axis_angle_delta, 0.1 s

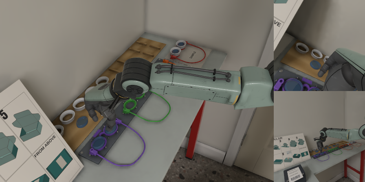R 583 137 799, 0 0 -100, 98 -20 0, 24, tips 20 26 149, 20 86 150, 8 52 90, -14 48 80. Base. Camera 218 587 1428, 36 -66 -66, -88 -47 0

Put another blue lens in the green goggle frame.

position: 1.1 -3.3 -0.1; rotation: -0.64 -0.34 -0.70 0.4; gripper: 2.4; thumb: 0.0 0.0 0.0; index: 0.0 0.0 0.0; middle: 0.0 0.0 0.0; ring: 0.0 0.0 0.0
base: 0.0 0.0 0.0
